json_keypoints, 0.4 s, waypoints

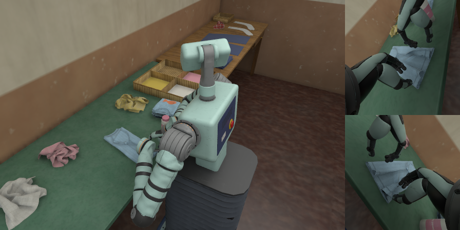R 300 -11 60, 8 2 -100, 97 23 8, 28, tips 13 19 105, 17 59 105, 4 60 106. L 315 91 62, 7 -5 -100, -80 60 -8, 28, tips 13 -19 104, 18 -60 105, 3 -60 105. Base. Camera -239 828 1016, 37 -71 -60, -88 -47 2
{"right": {"points": [290.6, -13.9, 179.6, 277.1, -16.8, 58.0, 323.7, -5.8, 62.0], "thumb": [12.8, 18.8, 104.5], "index": [17.5, 59.3, 105.2], "middle": [3.9, 59.6, 105.6]}, "left": {"points": [307.2, 97.9, 181.2, 295.8, 105.7, 59.6, 334.2, 77.1, 63.7], "thumb": [12.9, -19.0, 104.3], "index": [17.7, -59.7, 105.4], "middle": [3.0, -59.6, 104.9]}, "base": [0.0, 0.0, 0.000]}

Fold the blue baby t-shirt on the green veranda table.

{"right": {"points": [291.9, -12.5, 137.3, 278.2, -15.5, 15.7, 325.3, -4.3, 19.8], "thumb": [13.0, 18.5, 104.5], "index": [17.4, 59.9, 106.0]}, "left": {"points": [306.8, 95.2, 135.8, 295.6, 103.0, 14.2, 333.8, 74.5, 18.3], "thumb": [13.0, -18.7, 104.4], "index": [17.6, -59.7, 105.4], "middle": [3.0, -59.7, 104.9]}, "base": [-0.2, 0.0, 0.000]}
